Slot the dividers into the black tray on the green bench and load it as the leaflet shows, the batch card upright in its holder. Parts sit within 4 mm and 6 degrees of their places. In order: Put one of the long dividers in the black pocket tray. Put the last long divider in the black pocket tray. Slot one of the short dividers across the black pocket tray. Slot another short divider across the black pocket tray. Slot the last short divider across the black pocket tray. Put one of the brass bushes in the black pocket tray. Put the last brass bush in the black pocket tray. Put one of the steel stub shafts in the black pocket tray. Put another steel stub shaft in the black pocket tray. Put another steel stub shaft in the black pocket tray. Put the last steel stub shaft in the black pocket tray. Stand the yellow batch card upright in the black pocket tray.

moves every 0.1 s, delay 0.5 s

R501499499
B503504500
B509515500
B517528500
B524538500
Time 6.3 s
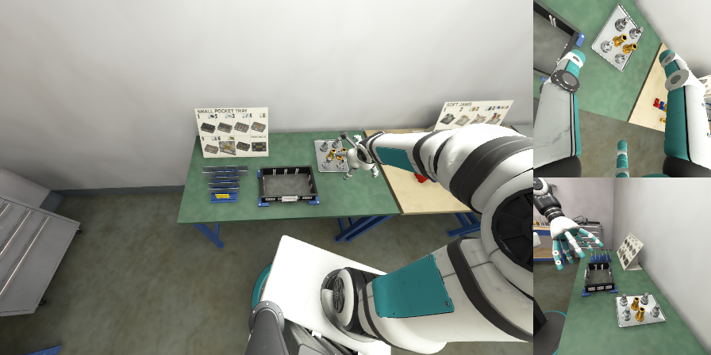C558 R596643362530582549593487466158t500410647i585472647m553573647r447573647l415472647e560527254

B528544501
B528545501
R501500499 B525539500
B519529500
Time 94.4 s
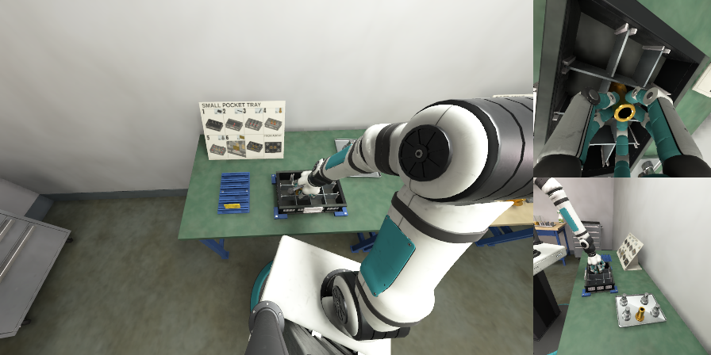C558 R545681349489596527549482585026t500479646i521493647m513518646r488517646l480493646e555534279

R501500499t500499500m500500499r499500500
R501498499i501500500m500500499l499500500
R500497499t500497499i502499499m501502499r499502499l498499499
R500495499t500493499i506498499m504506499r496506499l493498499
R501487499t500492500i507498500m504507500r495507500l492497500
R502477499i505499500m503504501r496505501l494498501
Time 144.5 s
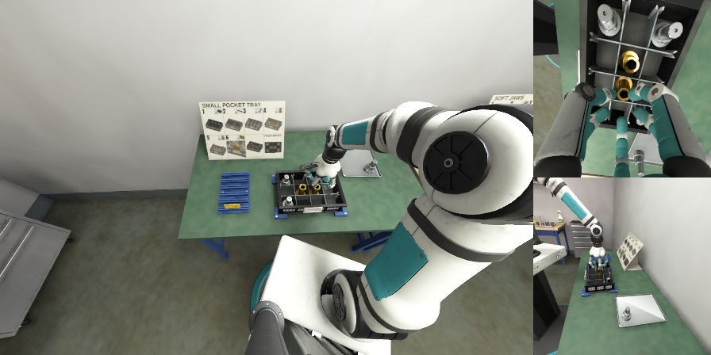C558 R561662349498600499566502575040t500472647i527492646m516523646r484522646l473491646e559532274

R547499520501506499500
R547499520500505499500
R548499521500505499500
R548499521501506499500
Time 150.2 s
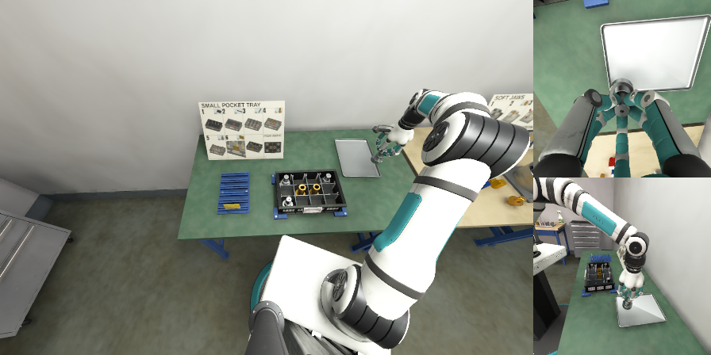C558 R636654384500600500586500552018t500483646i516495646m510514646r490513647l484495646e589556300

R458499465499491500500
R459499465499491501500
R459500465500491501500
R460501466500491501500
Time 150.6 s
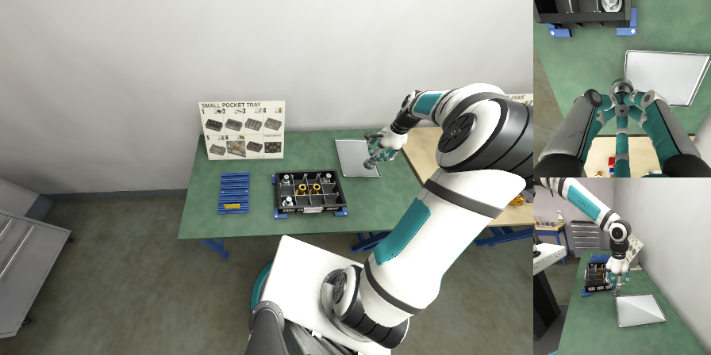C558 R620650370500600500578500562018t500483646i516495646m510514646r490513647l484495646e579542288

R463502468499492501500
R467504471499493500500
R473506477500494500500
R480508482500495501500
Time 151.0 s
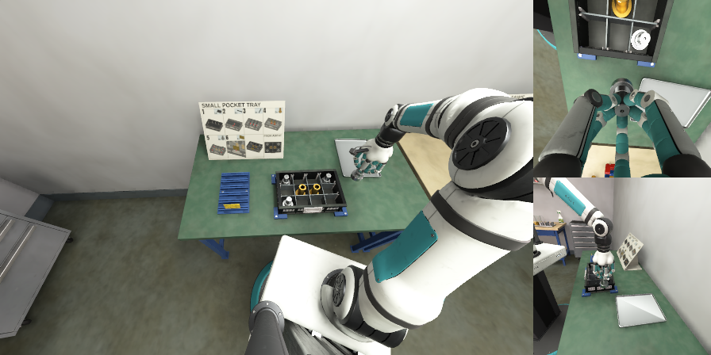C558 R602651355500600500569500573018t500483646i516495646m510514646r490513647l484495646e570534275

R488508488500497501500
R494507493
R498504497
R500501498
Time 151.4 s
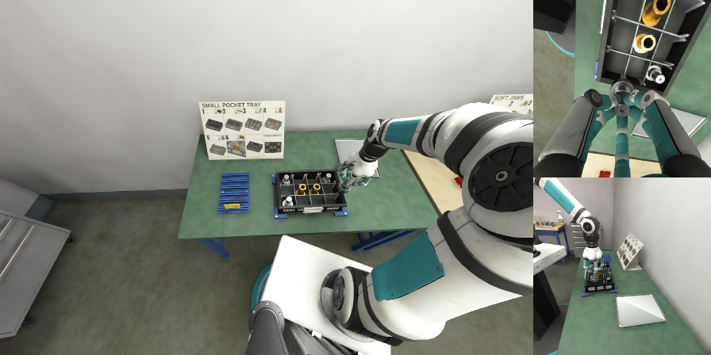C558 R585653342501600500559500581018t500483646i516495646m510514646r490513647l484495646e563529263

R501499499
hold
hold
R500497498500499500500
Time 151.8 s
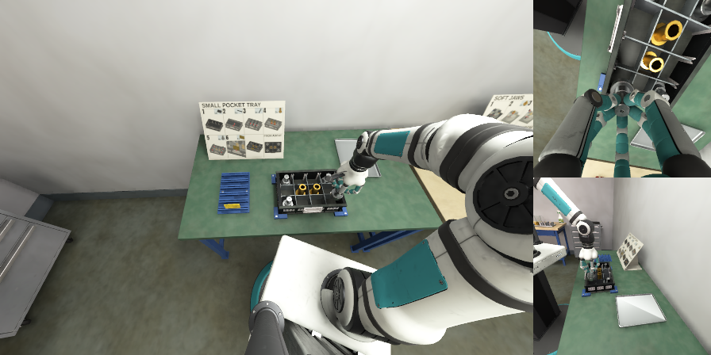C558 R578658336500600500555500584018t500483646i516495646m510514646r490513647l484495646e561529261

hold
R501497499500500500500
R501497499
hold
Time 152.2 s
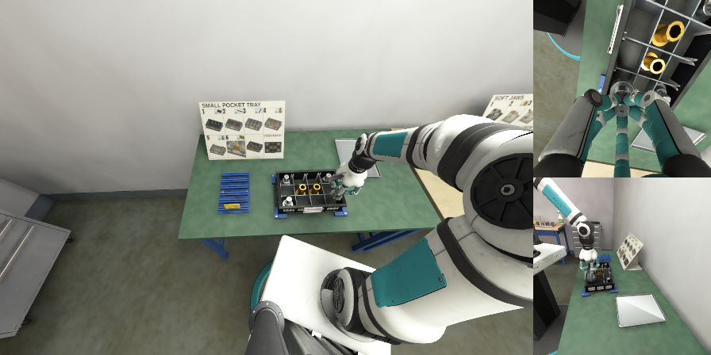C558 R578658337500600500555500583018t500483646i516495646m510514646r490513647l484495646e561529261

hold
R501502498
R502506497500500501500
R502509498
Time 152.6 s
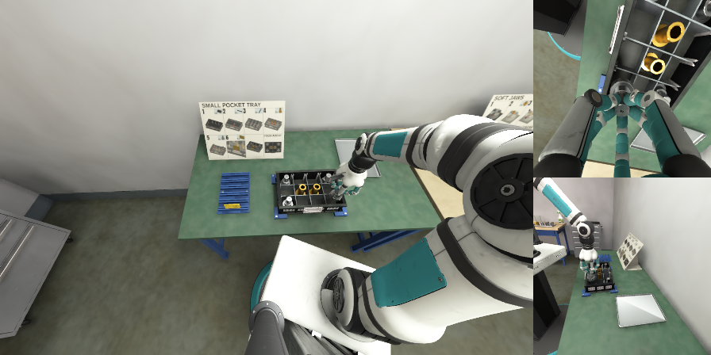C558 R578658337500600500555500584018t500483646i516495646m510514646r490513647l484495646e561529261

R501510499m488481485l521507486
R501512499
R501513498
R501514498
R500515498
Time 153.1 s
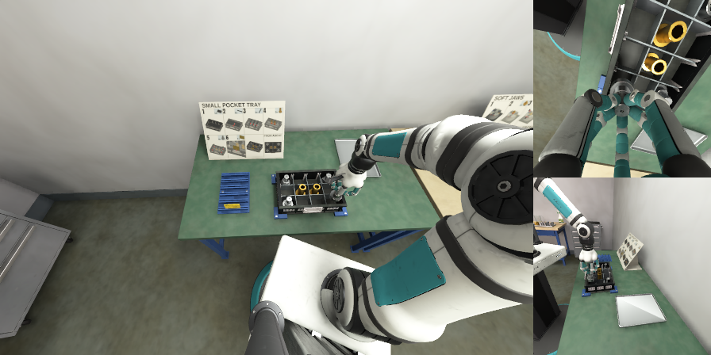C558 R579660336499600500555501584018t500483646i516495646m510514646r490513647l484495646e562529263

R500516499
R500517499
R501514498
R501511498
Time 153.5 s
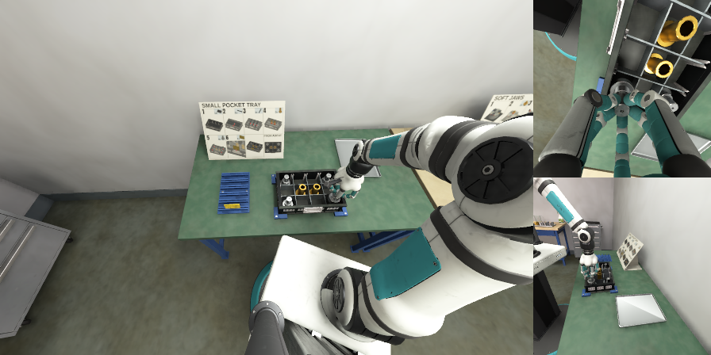C558 R579668336499600499555501584018t500483646i516495646m510513646r490513647l484495646e563531269

R500507498501501500500
R500503498
R501500499
R501499499
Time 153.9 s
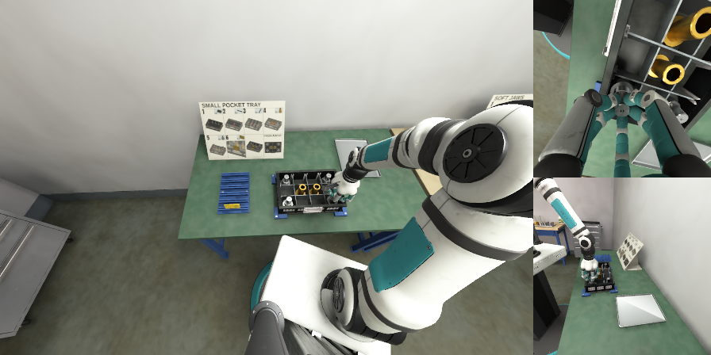C558 R579675336499600499555501584018t500483646i516495646m510513646r490513647l484495646e565533274

hold
hold
R501501499t500509496i487504493m493490494r507489493l511503494
Rt500501500i499500500m500499500r500499500l501500500
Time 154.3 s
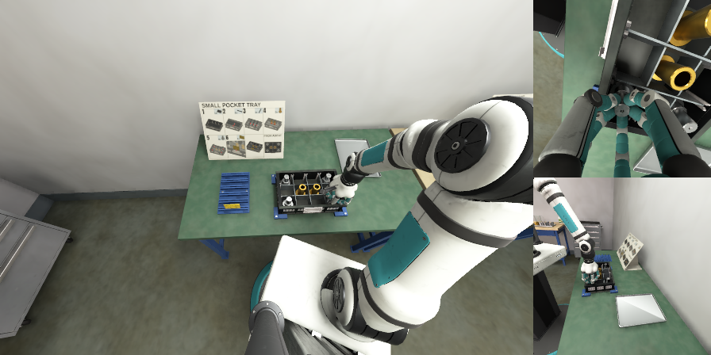C558 R579679336499600500555500583017t500483646i516495646m510513646r491513647l484495646e565534277

Rt500499500i501500500m500501500r500501500l499500500
Rm500501500r500501500
Rt500500499i500500499m500500499r500501499l500500499
R501499498t500499499i500500499m501501499r499501499l499500499
R501497498t500498499i502499499m502502499r498502499l497499499
R500495499r498502500
R500486499i502500500l499500501
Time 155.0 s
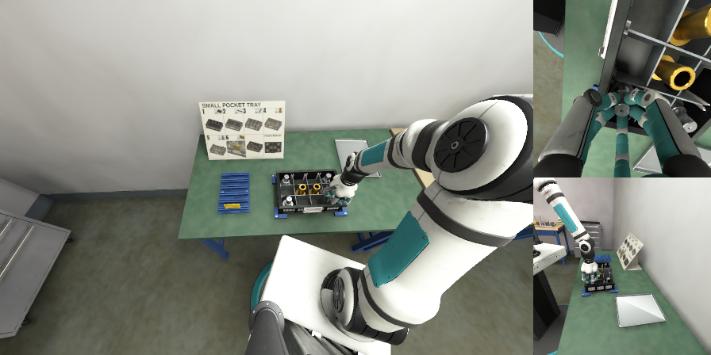C558 R579679336499600500555500583021t500481647i518494647m511515646r490515647l482494646e565534278

R499477499500499500500m500500501r499501501l500500501
R488468497500498500500m500500501l500500501
R475465497500496500500m500501501
R461474496500493500500
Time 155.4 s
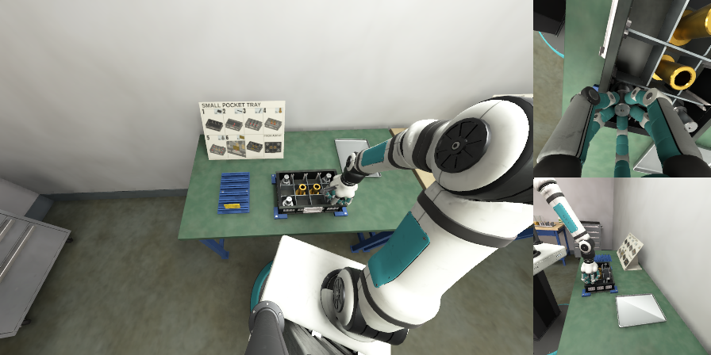C558 R579679336499600500555500583025t500479646i520493646m512516645r488516646l480494645e565534277

R451487496500492500500
R446496496500492501500
R446501495500491501500
R446502495500491501500
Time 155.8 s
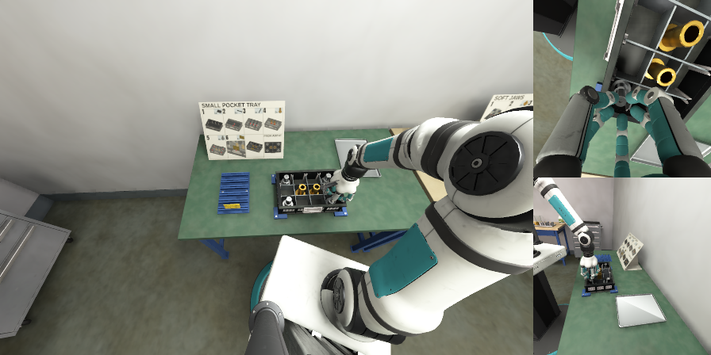C558 R575668336499600500553500584027t500479646i521494646m513517646r487518647l480494646e563531270

R445502496500492501500
R445502496500492501500
R446502495499491501500
R446501495499491501500
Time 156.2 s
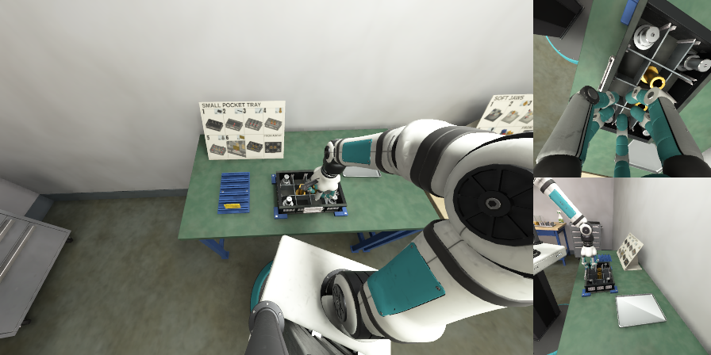C558 R553663334500600500543500590027t500479646i521494646m513517646r487518647l479493646e557529262

R445501496500491501500
R445502496500491501500
R445502496500491501500
R445502496500491501500
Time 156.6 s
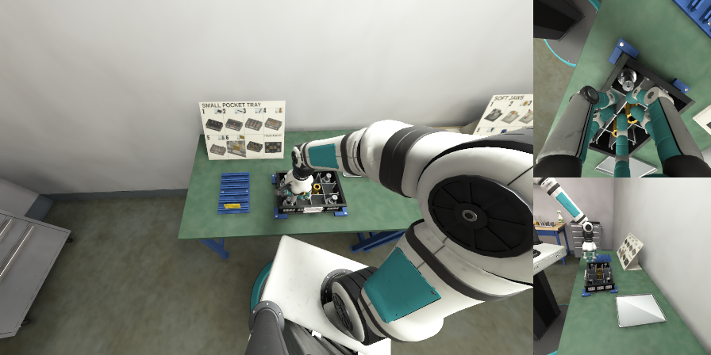C558 R529664333501600500530500595027t500479646i521494646m513518646r487518647l479493646e552529263

R446502496500491501500
R446504496500492501500
R447507496500492501500
R454511496500492501500
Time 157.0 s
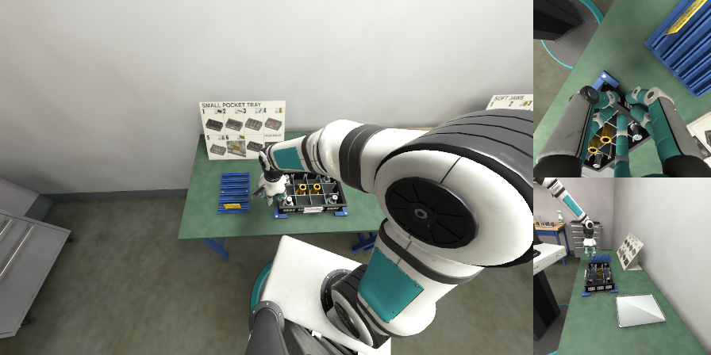C558 R505665331501600500517500599027t500479646i521494646m513518646r487518647l479493646e544531267

R461515497500494501500
R472517498500496501500
R483518498500497501500
R493515499
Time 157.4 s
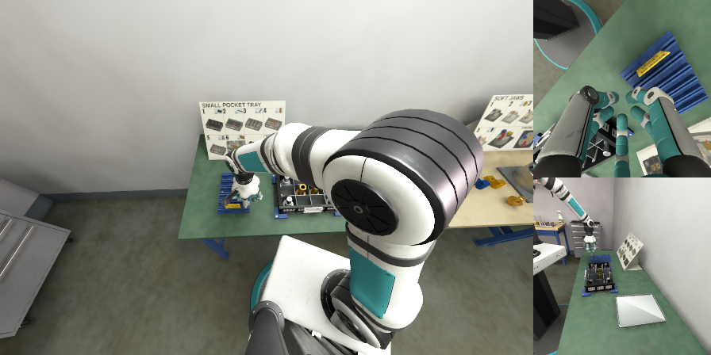C558 R481666329501600500504500600027t500479646i521494646m513518646r487518647l479493646e533535272

R498510499500499501500
R499506500
R500503499
R501501499
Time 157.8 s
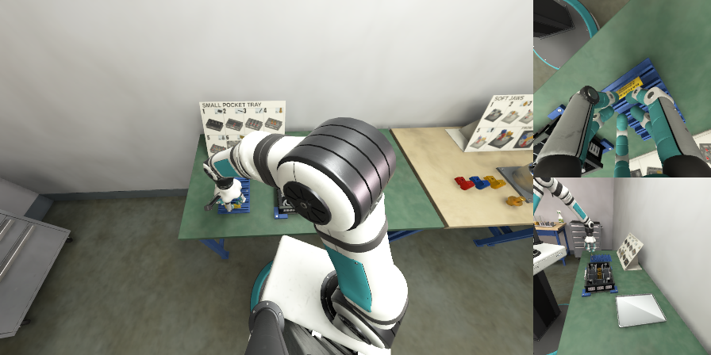C558 R466673328501600500496500600027t500479646i521494646m513518646r487518647l479493646e522541276

hold
hold
hold
hold
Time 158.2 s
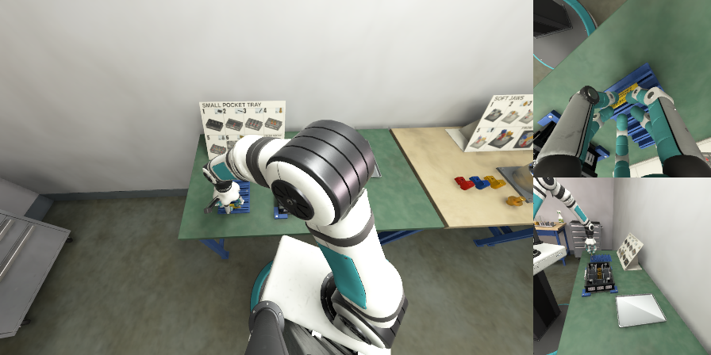C558 R464678328500600500494500600027t500479646i521494646m513518646r487518647l479493646e519544278

Rt500506501i504498500l495498500
hold
Rt500506500
Rt500506500
Rt500506500
Rt500506500
hold
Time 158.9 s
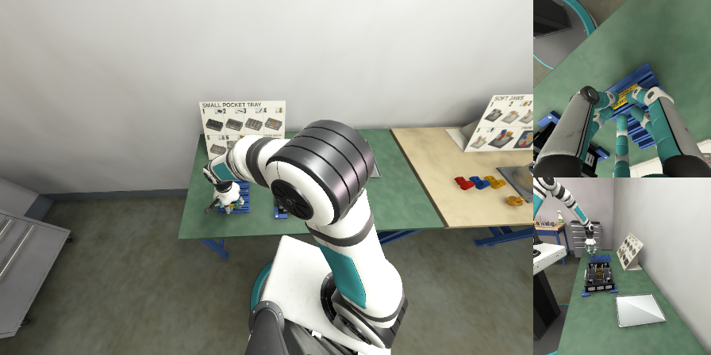C558 R464678328500600500495500600026t500480646i522493646m513518646r487518647l479493646e519544278

hold
hold
R501503499
R501507499500501500500
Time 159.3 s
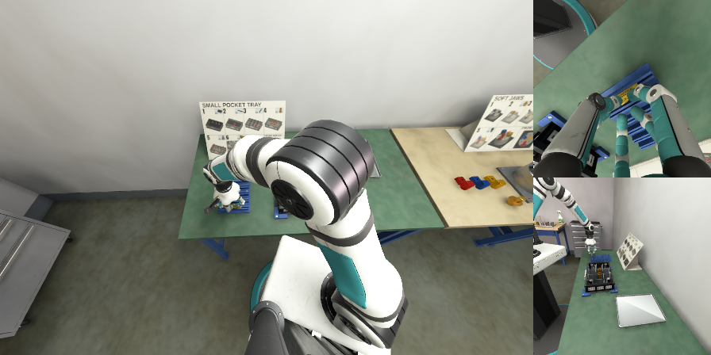C558 R464678328500600500495500600021t500488647i525492646m513518646r487518647l475492646e519544278

R500509499
R500510499
R501508499
R501504500
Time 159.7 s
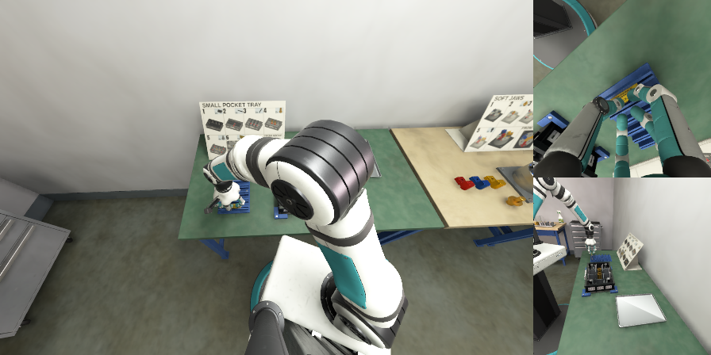C558 R464678328500600500495500600018t500492647i525492646m513518646r487518647l475492646e519544279

hold
hold
R501499499
hold
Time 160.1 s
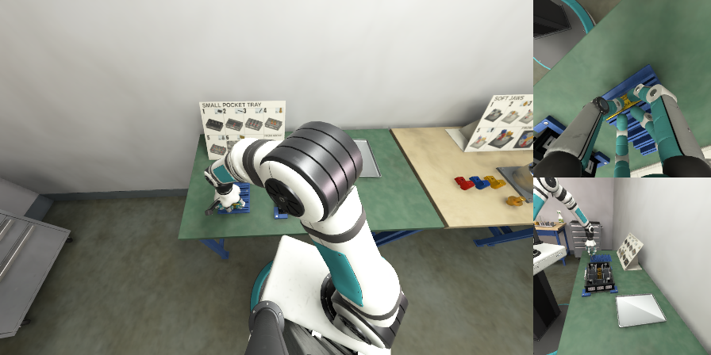C558 R464682328500600500495500600018t500492647i525492646m513518646r487518647l475492646e517546280

Rt500502500i499500500m499499500r501498500l501501500
Rt500504500i496501500m497496500r503495500l504502500
Rr503495500
Ri496502500m497496500r504495499l505501500
Ri496502500m497496500r504495499l505501500
Ri496502500m497496500r504495500l505501500
Ri495501500m497496500r501499500l505502500
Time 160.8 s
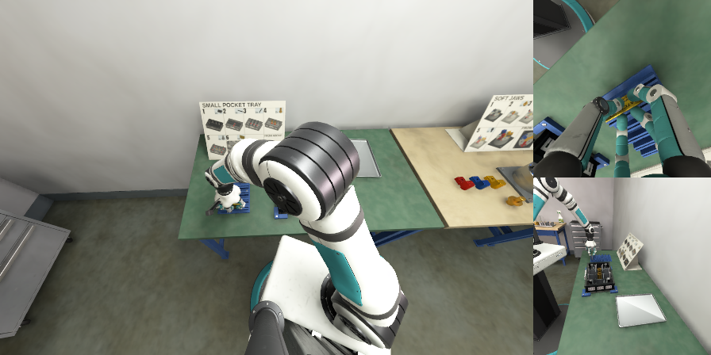C558 R464683328500600500495500600018t500492647i525492646m513517646r487517647l475492646e516546281

Ri495501500m497495500l505502500
Ri495501500m500500499r499501499l505502500
Ri495502500m500500499l506502499
Ri495502499l506502499
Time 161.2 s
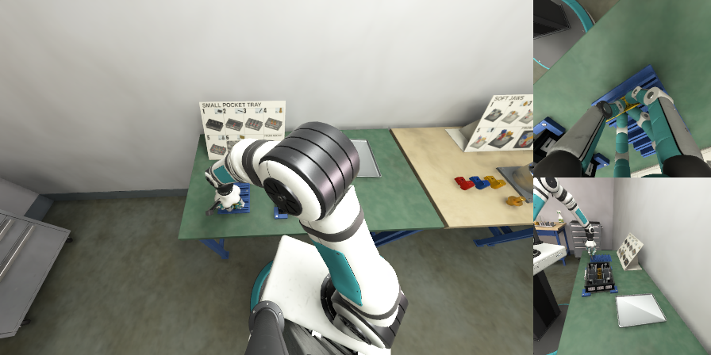C558 R464683328500600500495500600007t500496647i520494647m509513647r491512647l480493647e516546281

Ri494502499l506502499
Ri494502499l507502499
Ri493503499l508503500
Ri492503500l509503500
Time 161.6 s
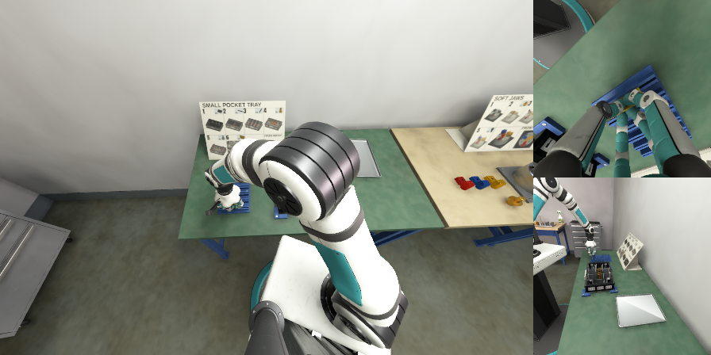C558 R464683328500600500495500600005t500495647i515495647m507511648r492512647l485495647e516546281

Rt500501499i490503500m500498499l510503499
Rt500509494i485505490m493489493r507490493l517506488
Rt500517489i474509479m487480485r513481486l528509478
Rt500522485i468510470m483475478r517476479l534511469
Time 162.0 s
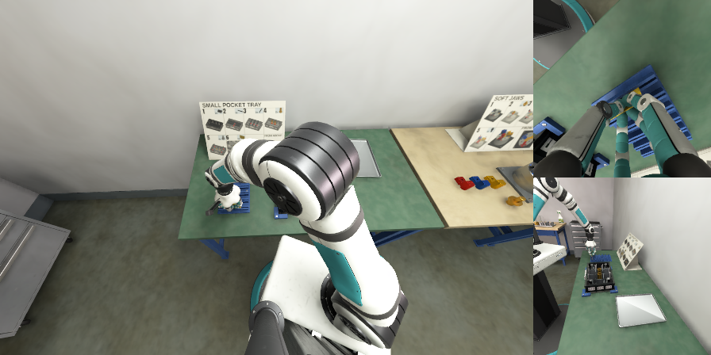C558 R464683328500600500495500600006t500495647i513495648m508512647r492512647l487496648e516546281

Ri469509473
Rt500519486l532509472
Rr515477481l532509473
hold
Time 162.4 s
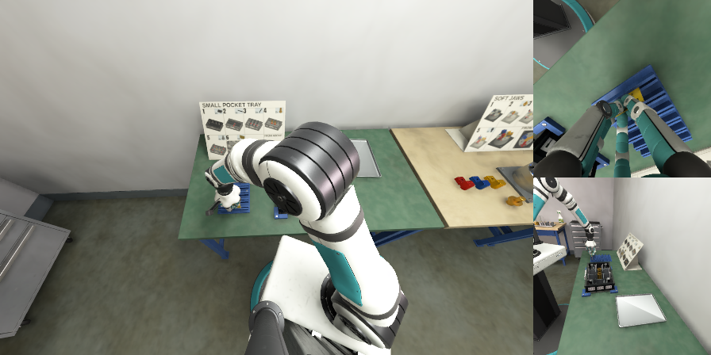C558 R464683328500600500495500600005t500496647i511497651m507511647r492512646l490497651e516546281

hold
hold
hold
R501499500
hold
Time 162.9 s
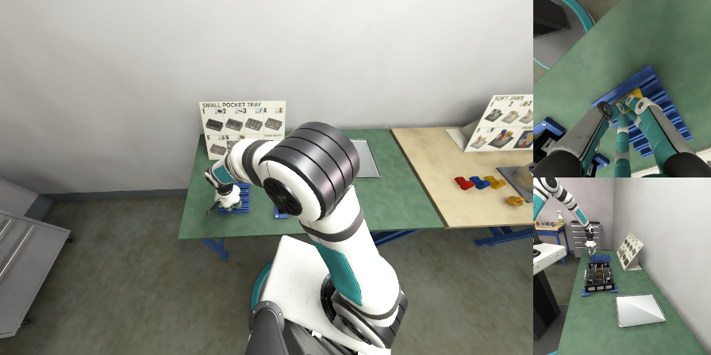C558 R464683328500600500495500600001t500499645i510498648m506511646r494511645l490498649e516547281

hold
R501489500
R501477500
R501464499
R503456499
R514455498m485476480r514477481
R526460497
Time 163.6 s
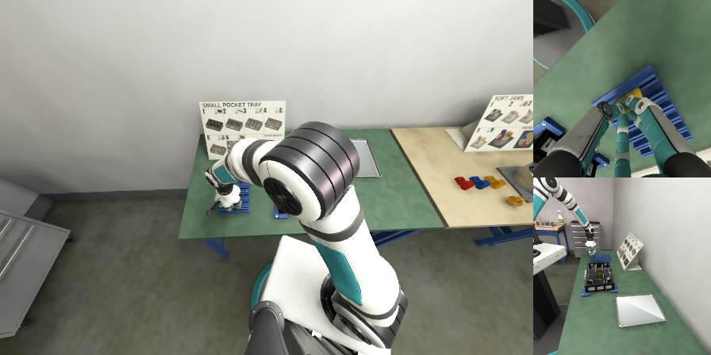C558 R464683328500600500495500600001t500499645i510498648m506511646r494511645l490498649e516547281

R539473497500500499500
R548486496500500498500
R552495496500500498500
R552498496500500498500
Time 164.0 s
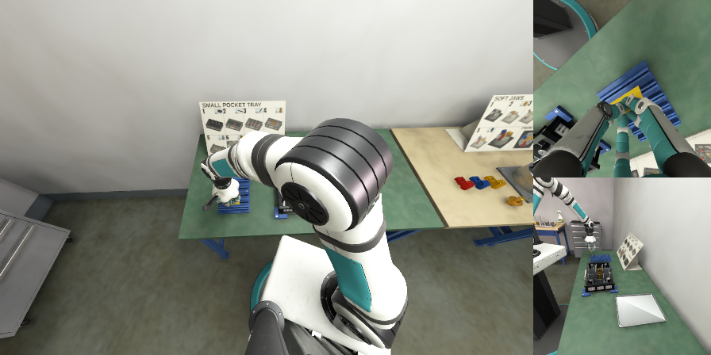C558 R465669328500600500495500600001t500499645i510498648m506511646r494511645l490498649e523541275

R552500496500500497500
R553500495
R553500495500500498500
R553499496500500498500
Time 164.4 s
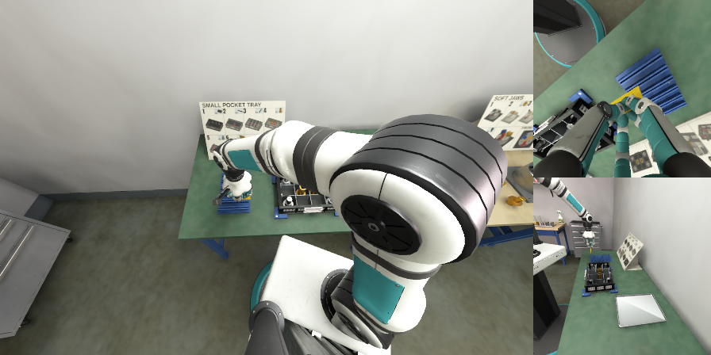C558 R480657327501600500495500600001t500499645i510498648m506511646r494511645l490498649e535533267

R552499496500500497500
R552500496t500519486m486475480
R552501496501500498500
R551501496501499497500
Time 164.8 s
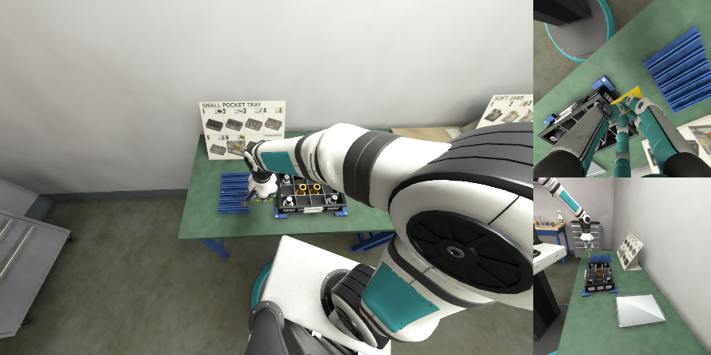C558 R506657325503600500495500600001t500499645i510498648m506511646r494511645l490498649e548529258

R547503496
R541506496500500498500
R533508497
R525510498500500498500
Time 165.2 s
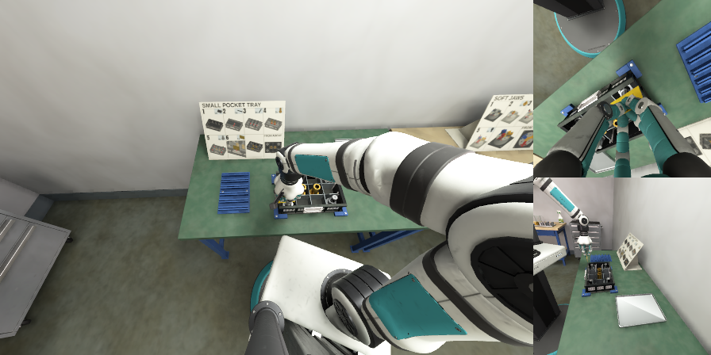C558 R526657324505600500495500600001t500499645i510498648m506510646r494511645l490498649e553527253

R516510499
R508508499r513477482
R503505499
R501503499
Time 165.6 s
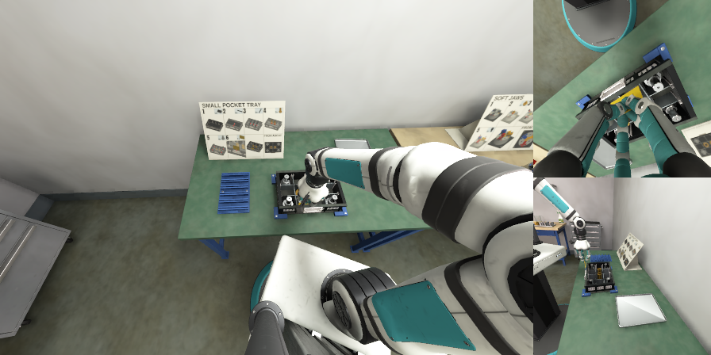C558 R546658323507600501495499600001t500499645i510498648m506510646r494511645l490498649e556527248

hold
R501500499
hold
hold
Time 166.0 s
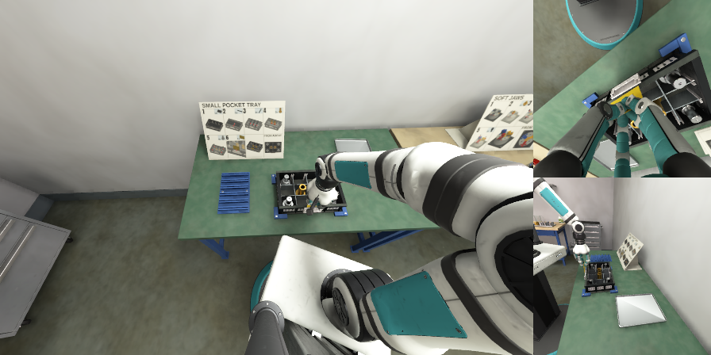C558 R553663322509600501495500600001t500499645i510498648m506510646r494511645l490498649e556527251

hold
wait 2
R501504499498500500500
R501509499497501500500
R501510500
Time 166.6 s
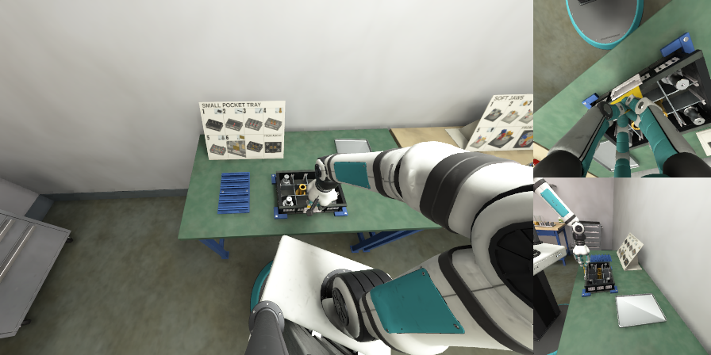C558 R553664322509600501495500600001t500499645i510498648m506510646r494511645l490498649e556527252

R501509500
R501506500
R500504500
R498502500
R498501500
R500502500500500502500
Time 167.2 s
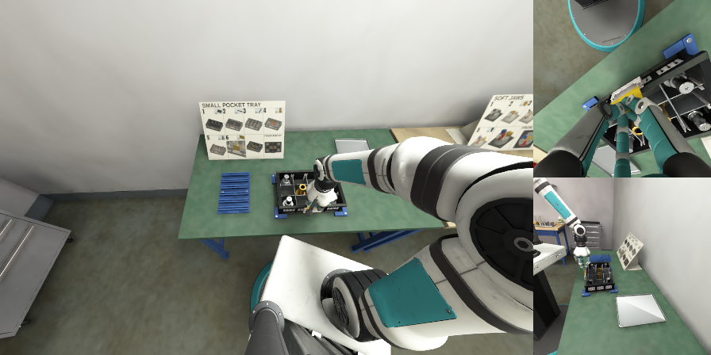C558 R553667322509600498496502600001t500499645i510498648m506510646r494511645l490498649e556528256

R503504499500500504500t501520485m487475480r512476482
R504506499500500506500
R504508499500500506500
R504509499
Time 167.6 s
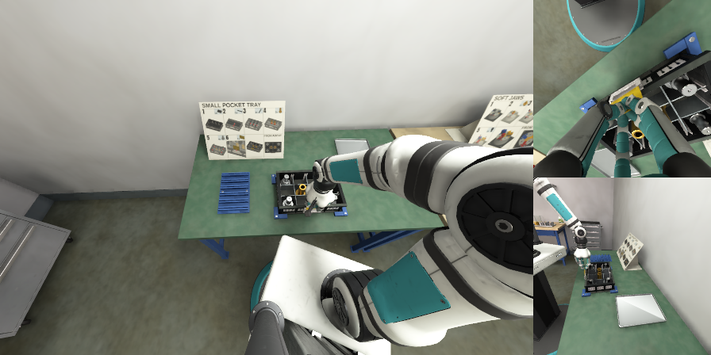C558 R553669322509600498496502600001t500499645i510498648m506510646r494511645l490498649e555528259

R503508499500500502500
R501507499
R501506499
hold
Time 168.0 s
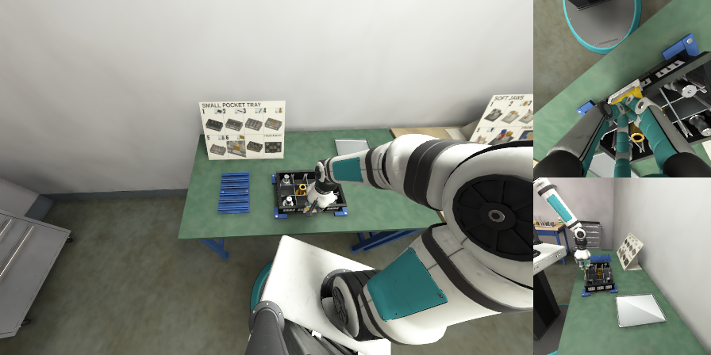C558 R553671323504600498495502600001t500499645i510498648m506510646r494511645l490498649e556529261

hold
hold
hold
hold
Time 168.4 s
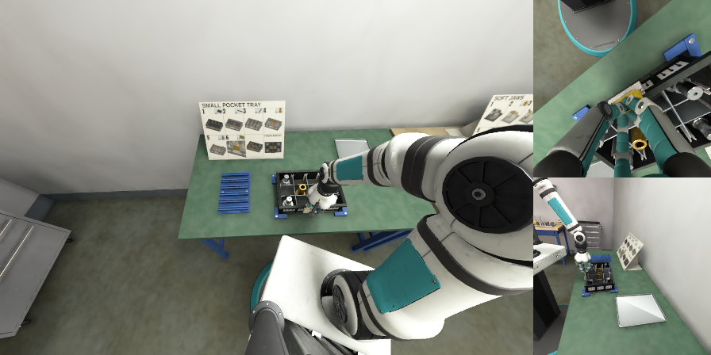C558 R554675322500600498495502600001t500499645i510498648m506510646r494511645l490498649e556529265

Rt500511493i483505489m493486491r506487492l518505488
Rt500501500i499500500m500499500r500499500l501500500
Rt500499500i501500500m500501500r500501500l499500500
hold
Rt500499499m500500499r500500499l501501498
Ri499500498m501500499r499500499l500500498
Rt500495500i503499498m503503499r497503499l497499498
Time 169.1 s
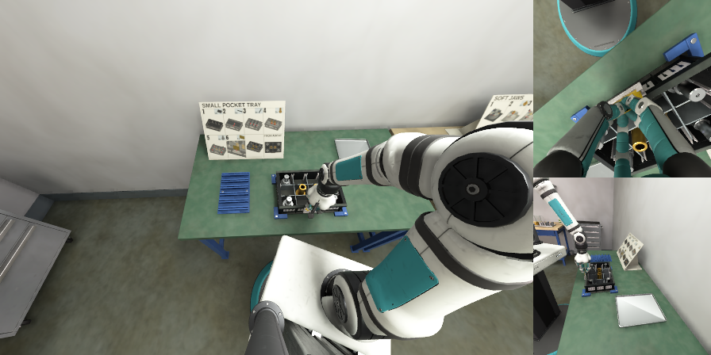C558 R554676322500600498495502600002t500498645i510498648m506511646r494511646l490498649e556530266

Rt500488501i505498498m506506499r493507500l495498498
Rt500484502i506497499m509510500r491510501l493497499
Rt500484501i508497499m508509501r491510501l492496499
Rt500487501i509496500m507509501r493509501l491496500
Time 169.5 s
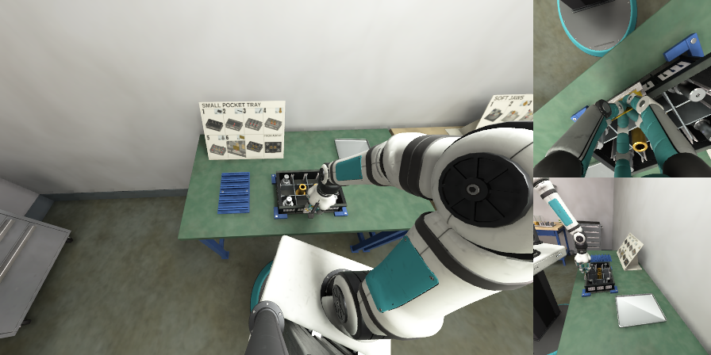C558 R554676322500600498495502600006t500497645i513497649m507513646r493513646l487497649e556530266

Rt500489501i510497500m506507501r494508501l491497500
Rt500493500m503504500r497504500
Ri504499500m501501500
Rr501499500
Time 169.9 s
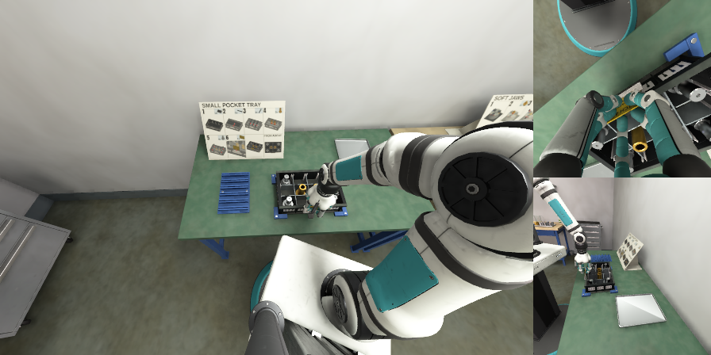C558 R554676322500600498495502600028t500483646i518495647m514520645r486521646l482495647e556530266

Rm499498500r501498500
R500494499
R500483499m498498500r502498500
R502470500m498498500r502498500
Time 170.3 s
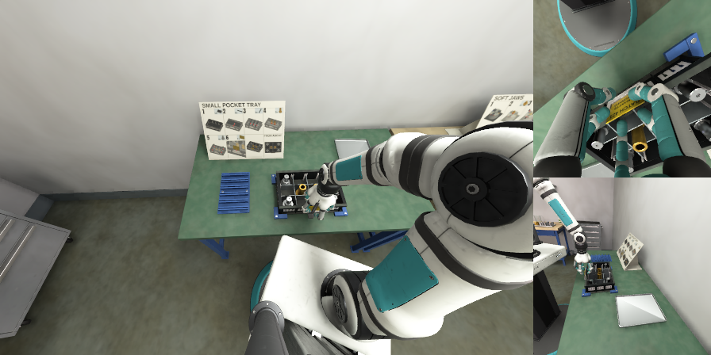C558 R554676322500600498495502600050t500471647i528491647m520527646r479529646l472491647e556530266

R506457500501500499500r502498500
R517457502503500498500r501498500
R534466506506500497500
R547478509508500495500
R552489510509500494500
